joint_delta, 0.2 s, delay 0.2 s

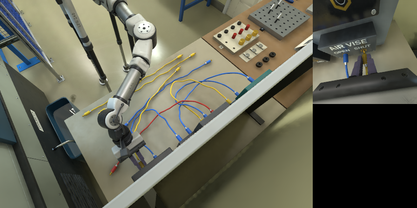R joints -7 88 94 66 133 66 -72, 976 -273 88, 71 2 -71, 3 -100 0, 14. Torso joints 674. Base. Camera 1066 -259 769, -35 24 -90, 58 82 -1

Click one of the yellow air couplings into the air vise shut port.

R511497498468495486517486 B500500500
